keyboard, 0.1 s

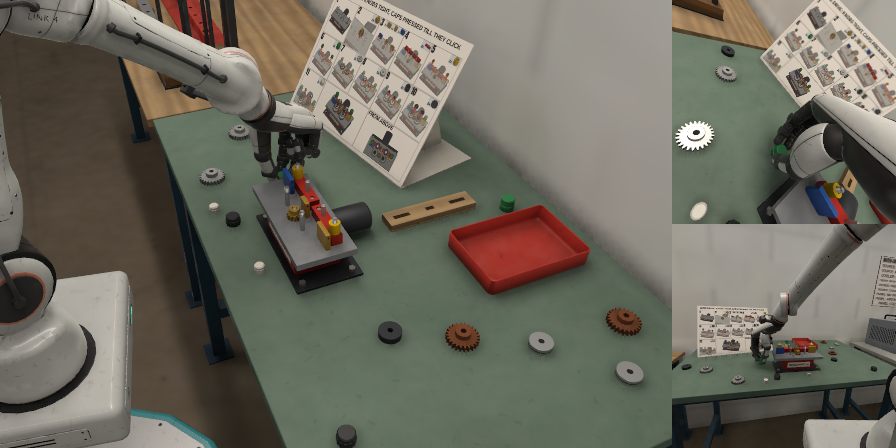R -106 711 1022, 0 100 0, 53 0 85, 16, tips 22 47 177, 34 83 178, 8 85 178, -14 57 87, -30 57 78. Base. Camera 755, 0 64 77, 100 0 0

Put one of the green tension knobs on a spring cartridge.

> r16 x15 thumb 0 1 -1 ring 0 0 -1 little 0 0 -1
